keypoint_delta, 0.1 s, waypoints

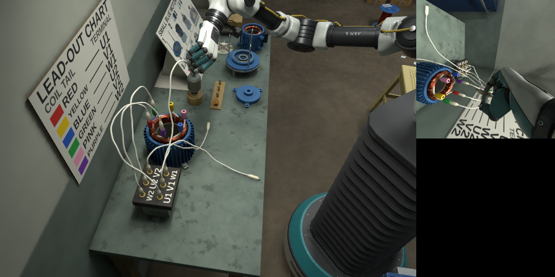R -61 581 752, -76 60 -25, 31 -1 -95, 1, tips 18 34 106, 19 55 108, 6 45 63, -10 43 56, -22 42 51. Base. Camera 911, 0 77 64, 100 0 0

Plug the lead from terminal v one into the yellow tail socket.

R470507505491486497488486505t500505497i501494497m500500500r500499501l501500501 B500500500
